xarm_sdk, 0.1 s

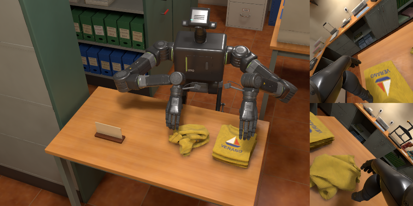R 482 -57 97, 0 0 -100, 100 0 0, 78, tips 15 0 124, 21 93 125, 4 94 125, -12 94 122, -28 94 107. L 565 257 181, 0 0 -100, -100 0 0, 96, tips 15 12 123, 21 -106 124, 4 -106 125, -13 -107 122, -28 -104 102. Base. Camera 1717 157 1260, -75 -20 -64, -22 98 -5
right.set_servo_cartesian([482.4, -57.3, 97.0, -179.9, 0.1, 89.9])
right.set_gripper_position(693)
right.move_thumb(14.9, 0.1, 124.4)
right.move_index(21.0, 93.1, 125.2)
right.move_middle(4.0, 93.6, 125.3)
right.move_ring(-12.5, 94.3, 121.6)
right.move_little(-27.6, 94.5, 107.3)
left.set_servo_cartesian([565.1, 256.8, 181.4, 179.8, -0.1, -89.9])
left.set_gripper_position(850)
left.move_thumb(15.1, 12.0, 123.1)
left.move_index(21.1, -105.7, 124.2)
left.move_middle(4.0, -106.2, 125.3)
left.move_ring(-12.5, -106.9, 121.5)
left.move_little(-28.1, -104.4, 102.2)
base.move(0.0, 0.0, 0.0)

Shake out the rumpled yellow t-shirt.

right.set_servo_cartesian([480.4, -54.5, 88.0, -179.9, 0.0, 90.0])
right.set_gripper_position(695)
right.move_thumb(15.1, -0.2, 124.3)
right.move_index(21.0, 93.3, 125.2)
right.move_middle(4.0, 94.0, 125.3)
right.move_ring(-12.6, 94.7, 121.6)
right.move_little(-27.6, 95.4, 107.3)
left.set_servo_cartesian([565.0, 256.7, 181.6, 179.9, 0.0, -90.0])
